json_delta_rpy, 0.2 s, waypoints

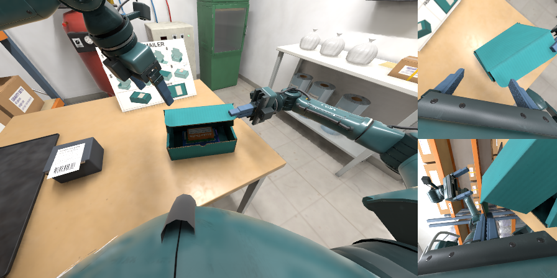R 436 -136 184, -22 98 -2, 13 0 -99, 2. L 468 78 256, 31 -18 -93, -70 -71 -10, 99. Base. Camera 109 -12 434, 68 -11 -72, -15 -99 0

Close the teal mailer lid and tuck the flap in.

{"right": {"position": {"x": -2.1, "y": 0.3, "z": -15.4}, "rotation": {"roll": 0.3, "pitch": -14.7, "yaw": 0.0}, "grip": 0.00}, "left": {"position": {"x": 2.6, "y": -23.1, "z": -0.6}, "rotation": {"roll": 6.2, "pitch": 3.7, "yaw": -11.3}, "grip": 1.00}}
